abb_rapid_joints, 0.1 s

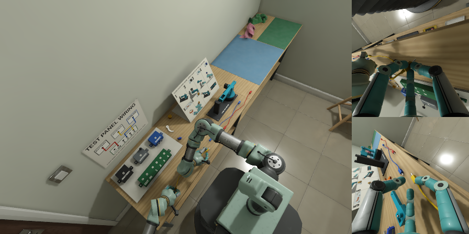R joints 91 1 -129 103 -141 141 138, 385 -183 863, 0 -85 -53, 0 53 -85, 25, tips 0 -21 147, 18 10 146, -18 10 146. L joints 56 59 -67 134 -125 77 151, 372 142 892, 11 -51 -85, -18 83 -53, 8, tips 0 9 146, 12 -7 148, -12 -7 148. Torso joints 353. Base. Camera 142 212 2069, 41 -34 -85, -75 -65 -10
T_ROB_R: MoveAbsJ [90.6,1.4,-128.6,102.7,-140.9,140.6,137.7], vmax, fine, tool0;
T_ROB_R: g_MoveTo 24.8;
T_ROB_R: Set_thumb [0.0,-20.7,146.6];
T_ROB_R: Set_index [17.6,9.9,146.2];
T_ROB_R: Set_middle [-17.6,9.9,146.2];
T_ROB_L: MoveAbsJ [56.2,58.7,-66.8,134.3,-124.9,77.4,150.9], vmax, fine, tool0;
T_ROB_L: g_MoveTo 8.5;
T_ROB_L: Set_thumb [0.0,9.0,146.4];
T_ROB_L: Set_index [12.0,-7.1,147.8];
T_ROB_L: Set_middle [-12.0,-6.9,147.9];
Set_torso [353.4];
Set_base [0.0,0.0,0.0];

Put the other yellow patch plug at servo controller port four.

T_ROB_R: MoveAbsJ [89.3,3.6,-129.0,101.2,-141.0,139.9,138.2], vmax, fine, tool0;
T_ROB_R: g_MoveTo 25.2;
T_ROB_R: Set_thumb [0.0,-20.8,146.6];
T_ROB_R: Set_index [17.9,10.2,146.3];
T_ROB_R: Set_middle [-17.9,10.2,146.3];
T_ROB_L: MoveAbsJ [55.9,57.4,-67.3,134.3,-126.5,77.6,152.0], vmax, fine, tool0;
T_ROB_L: g_MoveTo 0.0;
T_ROB_L: Set_thumb [0.0,7.8,147.1];
T_ROB_L: Set_index [8.4,-6.4,146.4];
T_ROB_L: Set_middle [-8.3,-6.1,146.5];
Set_base [0.1,0.1,0.0];
